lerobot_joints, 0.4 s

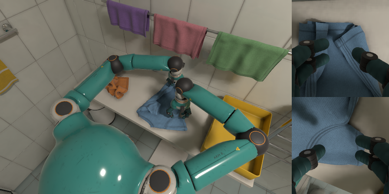R joints 116 63 -72 117 -80 92 -49, 442 -117 921, 2 -1 -100, 63 -78 2, 40, tips 0 -29 146, 12 28 147, -12 28 147. L joints 116 34 -67 79 -108 93 -23, 614 -11 935, 34 2 -94, -2 -100 -3, 30, tips 0 24 146, 12 -23 147, -12 -23 147. Torso joints 384. Base. Camera -10 -258 1667, 48 37 -79, 58 -81 -2
{"right_j1.pos": 115.5, "right_j2.pos": 62.8, "right_j3.pos": -71.7, "right_j4.pos": 116.8, "right_j5.pos": -80.1, "right_j6.pos": 91.6, "right_j7.pos": -48.5, "right_grip.pos": 32, "right_thumb_x.pos": 0.0, "right_thumb_y.pos": -29.3, "right_thumb_z.pos": 145.8, "right_index_x.pos": 11.5, "right_index_y.pos": 27.9, "right_index_z.pos": 146.9, "right_middle_x.pos": -11.5, "right_middle_y.pos": 28.0, "right_middle_z.pos": 147.1, "left_j1.pos": 116.2, "left_j2.pos": 33.6, "left_j3.pos": -66.6, "left_j4.pos": 78.9, "left_j5.pos": -108.0, "left_j6.pos": 93.1, "left_j7.pos": -22.6, "left_grip.pos": 24, "left_thumb_x.pos": 0.0, "left_thumb_y.pos": 24.3, "left_thumb_z.pos": 145.8, "left_index_x.pos": 11.5, "left_index_y.pos": -22.9, "left_index_z.pos": 146.6, "left_middle_x.pos": -11.5, "left_middle_y.pos": -22.6, "left_middle_z.pos": 146.9, "t1.pos": 384.2, "forward.pos": 0.0, "left.pos": 0.0, "turn_left.pos": 0.0}

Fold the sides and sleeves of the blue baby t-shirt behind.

{"right_j1.pos": 111.3, "right_j2.pos": 68.2, "right_j3.pos": -71.5, "right_j4.pos": 118.9, "right_j5.pos": -81.5, "right_j6.pos": 89.7, "right_j7.pos": -55.5, "right_grip.pos": 32, "right_thumb_x.pos": 0.0, "right_thumb_y.pos": -29.4, "right_thumb_z.pos": 145.8, "right_index_x.pos": 11.5, "right_index_y.pos": 27.5, "right_index_z.pos": 146.8, "right_middle_x.pos": -11.5, "right_middle_y.pos": 27.5, "right_middle_z.pos": 147.0, "left_j1.pos": 116.2, "left_j2.pos": 33.5, "left_j3.pos": -66.6, "left_j4.pos": 78.8, "left_j5.pos": -108.0, "left_j6.pos": 93.1, "left_j7.pos": -22.6, "left_grip.pos": 24, "left_thumb_x.pos": 0.0, "left_thumb_y.pos": 24.0, "left_thumb_z.pos": 145.7, "left_index_x.pos": 11.5, "left_index_y.pos": -22.8, "left_index_z.pos": 146.6, "left_middle_x.pos": -11.5, "left_middle_y.pos": -22.0, "left_middle_z.pos": 146.8, "t1.pos": 384.2, "forward.pos": 0.0, "left.pos": 0.1, "turn_left.pos": 0.0}
